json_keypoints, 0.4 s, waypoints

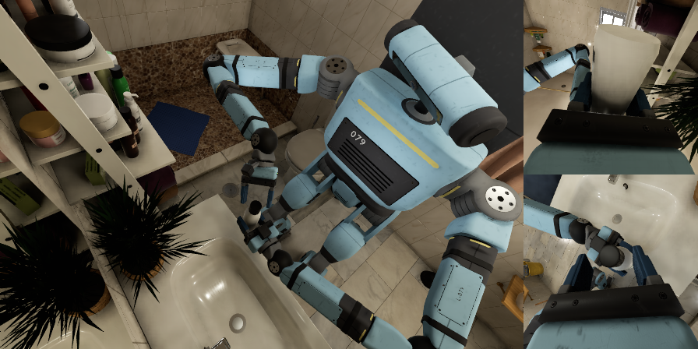R 485 -106 260, 46 59 -66, 62 -75 -23, 64. L 493 -107 152, -4 -100 0, 100 -4 0, 49. Camera 794 94 897, -48 -34 -81, -77 61 21
{"right": {"points": [428.8, -177.0, 339.0, 458.3, -74.3, 270.0, 510.8, -137.1, 250.3]}, "left": {"points": [497.6, 13.4, 151.8, 527.5, -107.7, 151.5, 459.0, -105.3, 151.8]}}

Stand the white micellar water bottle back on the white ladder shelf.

{"right": {"points": [423.4, -183.3, 312.1, 461.4, -78.3, 255.8, 515.8, -122.6, 253.7]}, "left": {"points": [497.3, 13.3, 152.3, 522.4, -107.6, 152.1, 463.5, -105.5, 152.3]}}
